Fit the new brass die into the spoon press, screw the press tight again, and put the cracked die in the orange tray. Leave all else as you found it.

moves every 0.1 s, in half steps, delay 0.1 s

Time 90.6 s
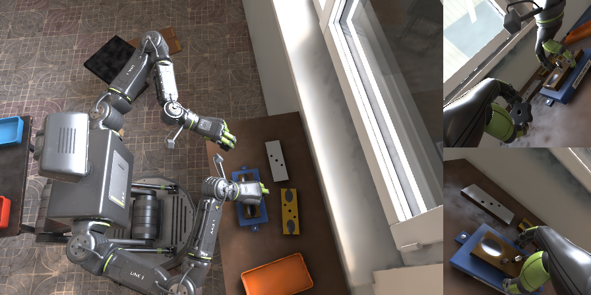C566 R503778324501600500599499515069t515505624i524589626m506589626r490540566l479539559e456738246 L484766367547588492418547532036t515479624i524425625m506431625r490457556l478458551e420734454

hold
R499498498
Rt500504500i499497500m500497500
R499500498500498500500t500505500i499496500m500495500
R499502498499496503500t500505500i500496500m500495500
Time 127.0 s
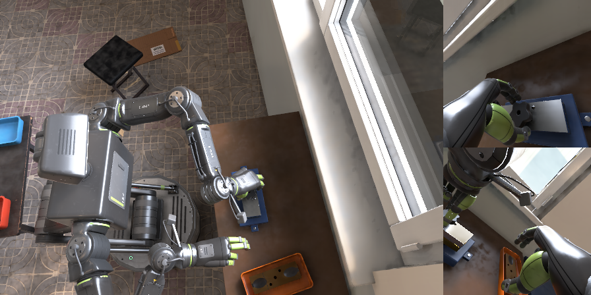C566 R489752277549587500586452518072t515503625i523591626m506590626r490540566l479539560e413736203 L503769322501600500417501445050t515486624i524421626m506421626r490460566l479461559e454715381

Lt500496500i500505500m500505500
Lt500496500i500505500m500501500
Lt500496500i500506500
L497498502t500496500i500505500
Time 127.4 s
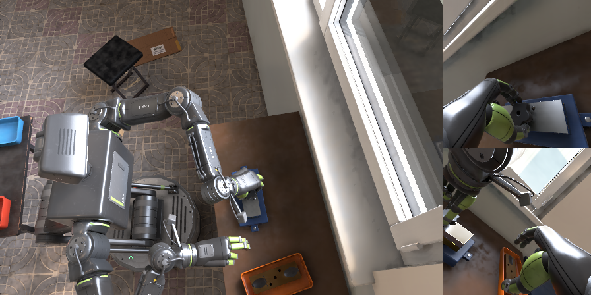C566 R489752277549587500586452518072t515503625i523591626m506590626r490540566l479539560e413736203 L503769323501600500417501445041t515482624i524428626m506424626r490460566l479461559e454716381

Lt500501500i500503500
Lt501488498i499506498m500508498r500500499l500500499
Lt502475494i498512497m500514496r500500497l500500497
Lt502475494i498512497l501500497
Lt501475493i498513497m500514496r500500497
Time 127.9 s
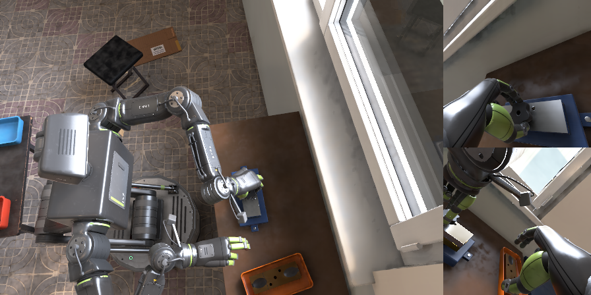C566 R489752277549587500586452518072t515503625i523591626m506590626r490540566l479539560e413736203 L503769323501600500417501445036t516479624i524431625m506425625r490460564l479461558e454716381

L498498501500504500500t501475493r500500497l501499498
L498498501499520503500l500500498
L497498502499536503500r500500497l500500498
L497498502500546500500r500500497l500500498
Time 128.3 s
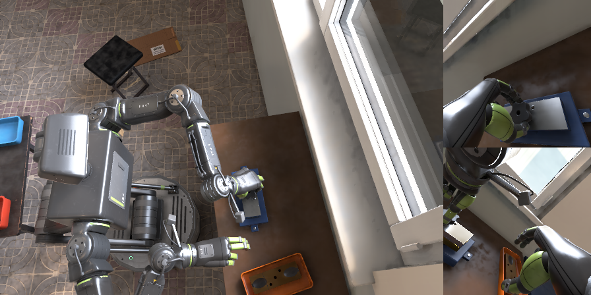C566 R489752277549587500586452518072t515503625i523591626m506590626r490540566l479539560e413736203 L503769322500600500412500453035t516479624i524431625m506425625r490460561l479460555e455716383

L497498502500550500500t501474492i499514496m499515495l500499498e499498545
L498498501500552500500t501471491i498516496m499517495r500499498l500499498
L498498501501550502500t502468489i498517495m500518494r500499498l500499498
L498498504501550502500t502466488i498518494m500519494
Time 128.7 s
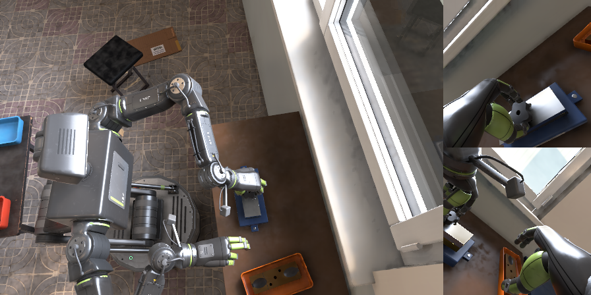C566 R489752277549587500586452518072t515503625i523591626m506590626r490540566l479539560e413736203 L503769322500600500401500489035t516479624i524431625m506426625r490459558l479459552e454716393

L497498502500550500500r499499499l500499499
L497498502498550501500
L497498502498550501500e496516537
L498498501500550500500r500498499
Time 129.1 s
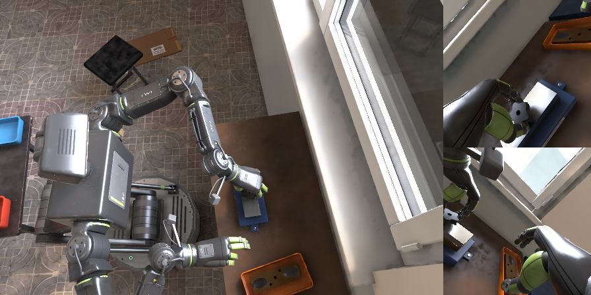C566 R489752277549587500586452518072t515503625i523591626m506590626r490540566l479539560e413736203 L503769322500600500404500527035t516478624i525432625m506426625r490458557l478458551e454719402

L497498502501550502500
L497498502501550502500t502469490i497515496m500517495
L498498504500550500500t501474493i497513497m500514496
L498498504500550500500t502471491i497515496m500516495
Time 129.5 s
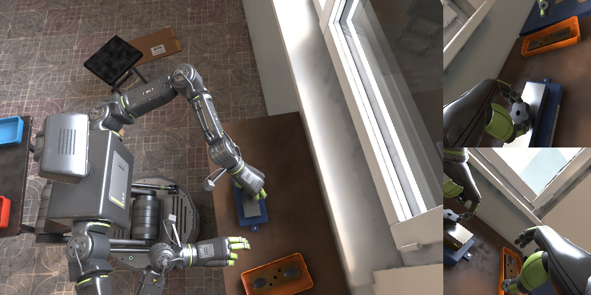C566 R489752277549587500586452518072t515503625i523591626m506590626r490540566l479539560e413736203 L503769322500600500421500561035t515479624i524432625m506425625r490457556l478458551e454724408

L499498503501550502500t502467489i497517495m499518494
L498498501501550502500t502466488i498518494m499519493
L497498502501550502500i498518494e507520491
L497498502501550502500m500518494
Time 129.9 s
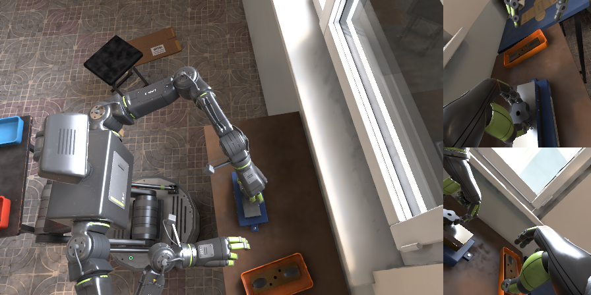C566 R489752277549587500586452518072t515503625i523591626m506590626r490540566l479539560e413736203 L503768322500600500449500586035t516479624i524432625m505426625r490457556l478458551e455730410

L497498502500552500500
L497496502502552499500
L497496502503552501500
L497496502501552502500t496466487
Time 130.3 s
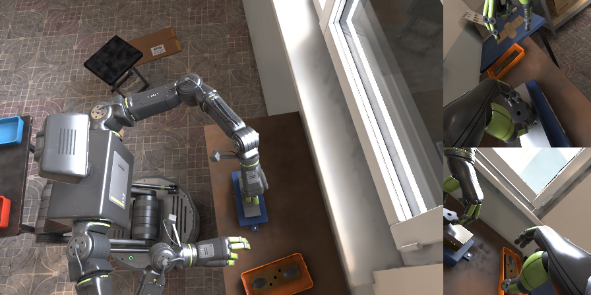C566 R490752277549587500586452518072t515503625i523591626m506590626r490540566l479539560e413736203 L503768322500600500484500599034t520479624i524431625m505427625r490457556l478458551e457735406

L494496501500550500500
L494496501502534499500
L495496503502516499500t492467488
hold
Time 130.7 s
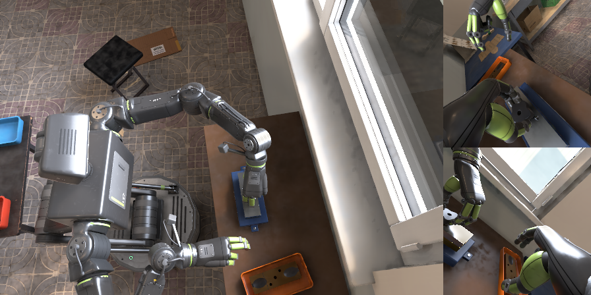C566 R490752277549587500586452518072t515503625i523591626m506590626r490540566l479539560e413736203 L503768322500600500512501599033t522477624i524431625m504428625r490457556l478458551e459737399

Lt490467488m503516494
hold
hold
L495494503t495483496i499510498m501509498
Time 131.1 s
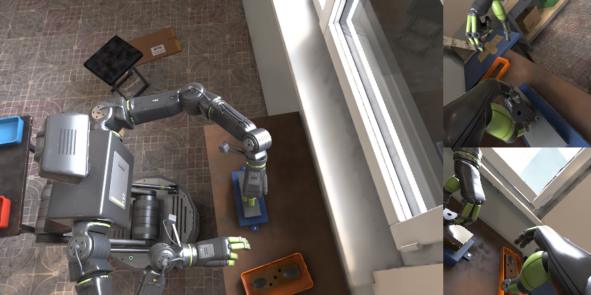C566 R489752277549587500586452518072t515503625i523591626m506590626r490540566l479539560e413736203 L503768322500600499513501599033t521477624i524431625m504427625r490457556l478458551e459737398

L495492503500500500500t501500500i499500500m499500500
L495494503t500502500i500498500m499498500
L495498503t500504500i500496500m500496500
Lt498510500i500489500m501490500r500501502l500501501
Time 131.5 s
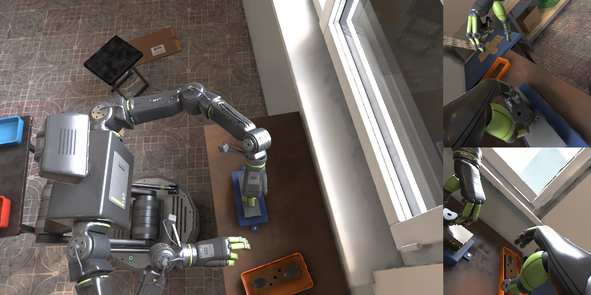C566 R489752277549587500586452518072t515503625i523591626m506590626r490540566l479539560e413736203 L503768322500600499512501599038t522480624i524429626m503425626r490457556l478458551e459737399

Lt495514500i500486500m502486500r500500504l500501503
Lt495509500i499490500m502491500r500501504l500501503
L498500501500494500500t496503500m502499500r500503504l501502506
L498498501500466500500m501503500r500503504e494490529
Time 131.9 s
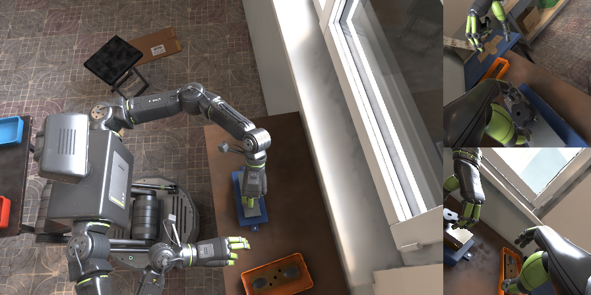C566 R489752277549587500586452518072t515503625i523591626m506590626r490540566l479539560e413736203 L503768322500600499512501599063t517492624i524416626m505412626r490458560l478459554e459737398

L499498503500434500500t499499500r500502504l500500503
L499496503499420498500r500500502l500500502
L499498503499418498500t499500500r500500502e483460538
L498498501499418498500t499500500
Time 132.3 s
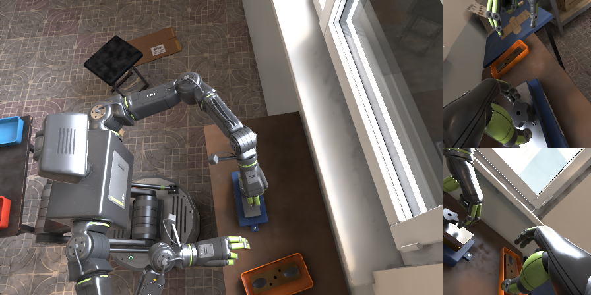C566 R489752277549587500586452518072t515503625i523591626m506590626r490540566l479539560e413736203 L503768322500600500464499593060t516491624i523416626m506415626r490460564l478461559e456734407

L498498501497418499500r500500502
L498496501497416499500r500499501
L498496501499422498500e494452474
L498496501499452498500
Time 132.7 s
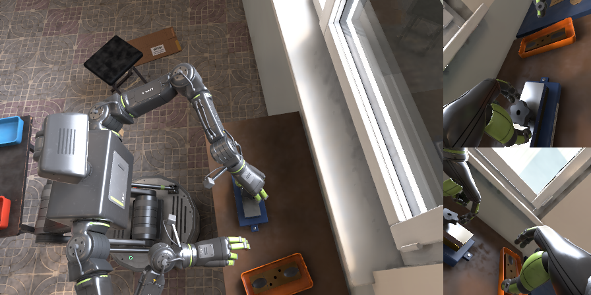C566 R489752277549587500586452518072t515503625i523591626m506590626r490540566l479539560e413736203 L503769322500600500417500555061t515491624i523416626m506415626r490460566l478461559e454724409

hold
hold
hold
L498498501500486500500
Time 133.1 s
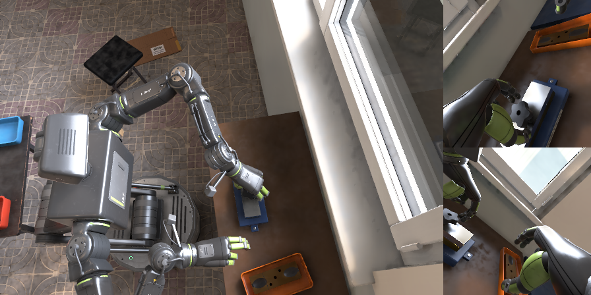C566 R489752277549587500586452518072t515503625i523591626m506590626r490540566l479539560e413736203 L503769322500600500410500543061t515491624i523416626m506415626r490460566l478461559e453720406

L498498501500472500500
L498498501500462500500
L498498501499458498500
L497498502499462498500
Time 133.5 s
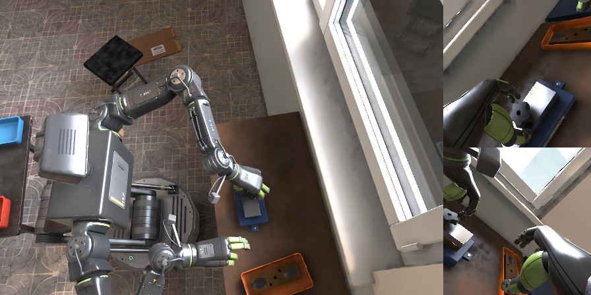C566 R489752277549587500586452518072t515503625i523591626m506590626r490540566l479539560e413736203 L503769322500600500402500522060t515491624i523416626m506415626r490460566l478461559e454718403

L498498504500472500500e500486477
L499498503500486500500
hold
hold
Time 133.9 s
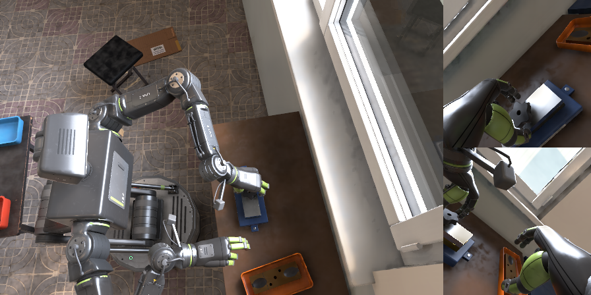C566 R489752277549587500586452518072t515503625i523591626m506590626r490540566l479539560e413736203 L503769322500600500400500505060t515491624i523416626m506415626r490460566l478461559e454715398

hold
Lt500495500i500504500m500505500
hold
Lt500495500i500504500m500505500
Lt500496500i500505500m500505500
Lt500496500i500505500m500506500
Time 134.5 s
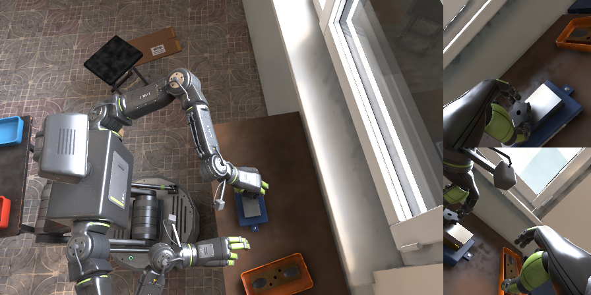C566 R489752277549587500586452518072t515503625i523591626m506590626r490540566l479539560e413736203 L503769322500600500400500505052t515487624i523419626m506420626r490460566l478461559e454716398

Lt500496500i500505500m500506500
Lt500496500i500506500m500506500
Lt500496500i500506500m500506500
Lt499500500i500501499m500500499
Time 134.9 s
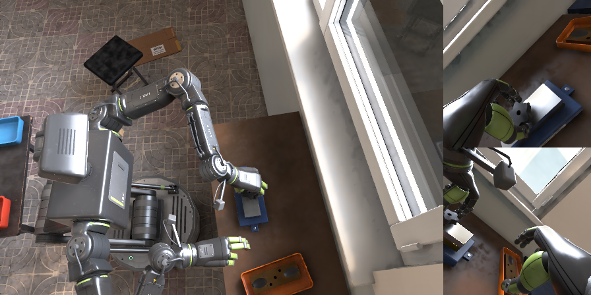C566 R489752277549587500586452518072t515503625i523591626m506590626r490540566l479539560e413736203 L503769322500600500400500505041t515482624i523425626m506426626r490460566l478461559e454716398

Lt501488498i499507499m500506498r500500499
Lt502474494i499513497m500512496r500500497l501500497
Lt503465488i498519495m500518493
L498498501500510500500t503467489r500500497
L497498499500528500500t503466488i497520495m500518493r500500497l501499498
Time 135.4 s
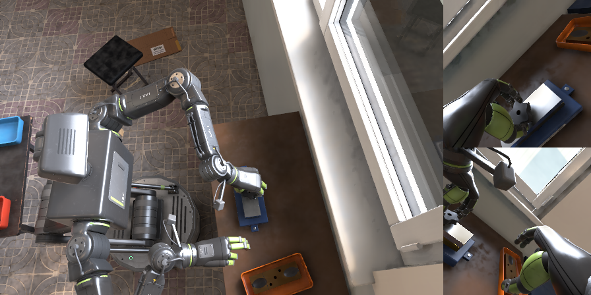C566 R489752277549587500586452518072t515503625i523591626m506590626r490540566l479539560e413736203 L503769323500600500400500506035t515479624i524428625m506429625r490460563l479461557e454716398

L497496499500542500500l501499498
L496496498500550500500r500500497l500500498
L497496495500554500500t498467489l500500498
L496496493498554501500t494467489r500499497l500500498
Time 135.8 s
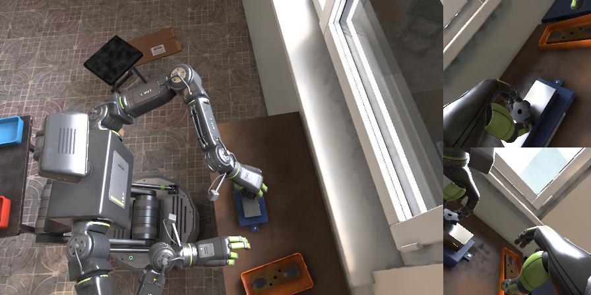C566 R490752277549587500586452518072t515503625i523591626m506590626r490540566l479539560e413736203 L503769323500600501406500535033t524478624i524428625m504431625r490460560l479460554e454719404

L495496491498546501500t490466488i498520494m502517494l500499498e500518519
L493496492498534501500t487466488i498520494r500499498e500512512
L497498499500490500500t485466487i498521494m503517494r499499498l500499499e501500497
hold
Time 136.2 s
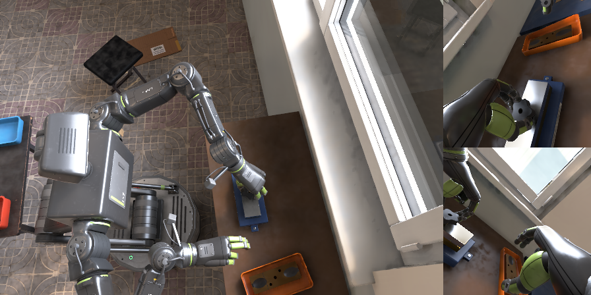C566 R490752277549587500586452518072t515503625i523591626m506590626r490540566l479539560e413736203 L504769324499600500417499556030t527476624i524429625m503432625r490459557l479459552e453722408

Lt485465487r499499499l500499499
hold
hold
L494496494t493477494i498512497m502511496
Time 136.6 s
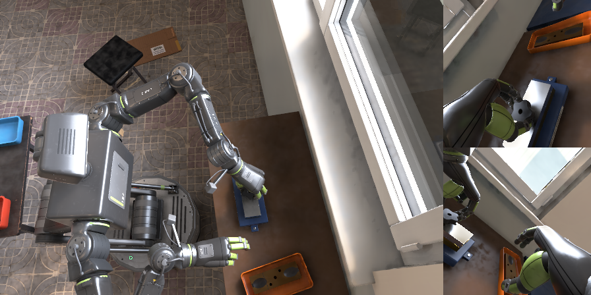C566 R489752277549587500586452518072t515503625i523591626m506590626r490540566l479539560e413736203 L504769323500600501413499548031t524477624i525430625m504432625r490458556l478458551e454721407

L492494491497504499500t498496500i500502500m500502500
L492492491t500501500i500498500m500498500
L490490492t500504500i500496500m500496500
L491486493t498507499i500492499m501491499r500501502l500501501
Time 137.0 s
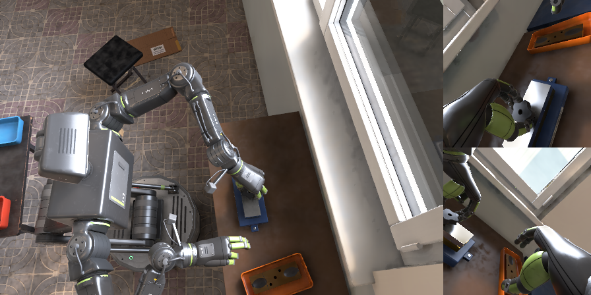C566 R490752277549587500586452518072t515503625i523591626m506590626r490540566l479539560e413736203 L503768323500600500413500548035t524479625i525428626m503430626r490458556l478458551e454721407

L493478492t494519499i499480499m501480499r501503503l501502503
L496466498t493517500i499484500m502478498r500501506l501502506
L498454508498502497500t494511500m503485499r500500504l500500504
L494442525494504485500t496502500m502497500r500501503l500500502
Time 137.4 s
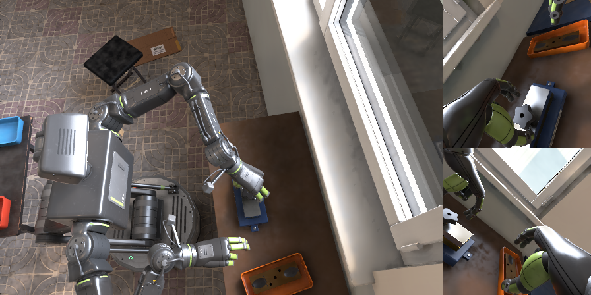C566 R489752276549587500586452518072t515503625i523591626m506590626r490540566l479539560e413736203 L503763322500600500413501550073t518497624i525410625m505408625r490460561l479460555e453720407

L489438539490508476500i499500500m501503501r500500502l500500502
L485444549486510469500m500504501r500500502e465492577
L484454551484512465500r500500502
L483460550485512467500r500500502l500500501
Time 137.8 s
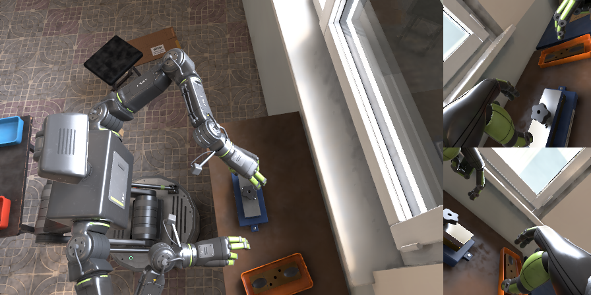C566 R489752277549587500586452518072t515503625i523591626m506590626r490540566l479539560e413736203 L501751330520597490419522554072t515497624i524409625m506409625r490460564l478460558e448717419

L484466544486510469500r500500502
L488472535488508477500l501500501
L490478527491506482500
L495488515497504490500
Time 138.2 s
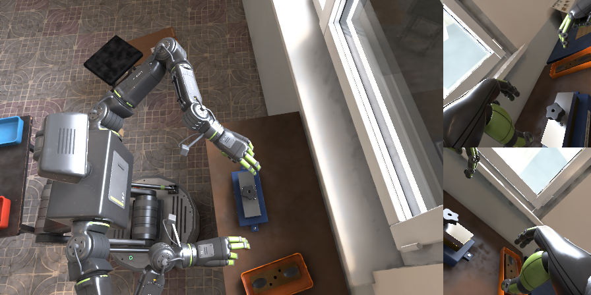C566 R489752277549587500586452518072t515503625i523591626m506590626r490540566l479539560e413736203 L500743339539590479430544556072t515497624i524409625m506410626r490460566l479460559e439721434

Ll500501501
hold
hold
hold
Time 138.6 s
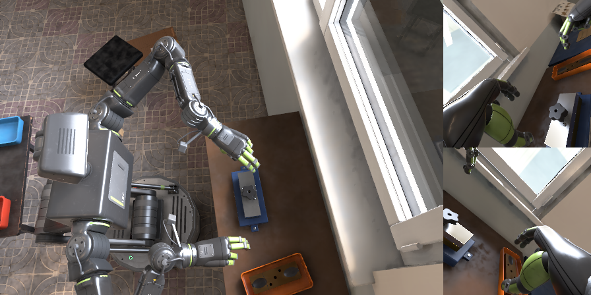C566 R489752277549587500586452518072t515503625i523591626m506590626r490540566l479539560e413736203 L499743339541588478432546557072t515497624i524409625m506410626r490460566l479461560e438722436

hold
hold
hold
hold
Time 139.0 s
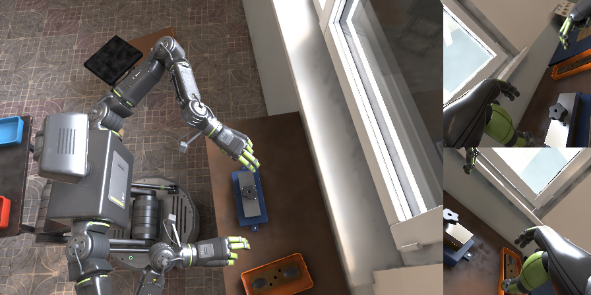C566 R489752277549587500586452518072t515503625i523591626m506590626r490540566l479539560e413736203 L499743340541588478431546557072t515497624i524409625m506410626r490460566l479461560e438722436

hold
hold
hold
hold
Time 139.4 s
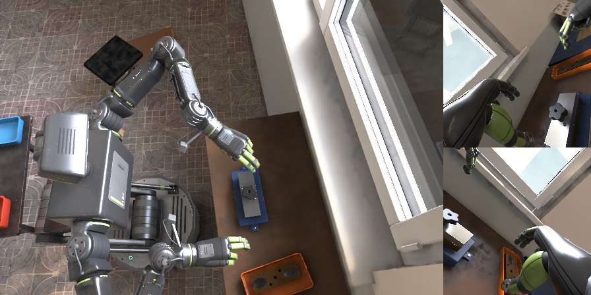C566 R489752277549587500586452518072t515503625i523591626m506590626r490540566l479539560e413736203 L499743340541588478431546557072t515497624i524409625m506410626r490460566l479461560e438722436

done
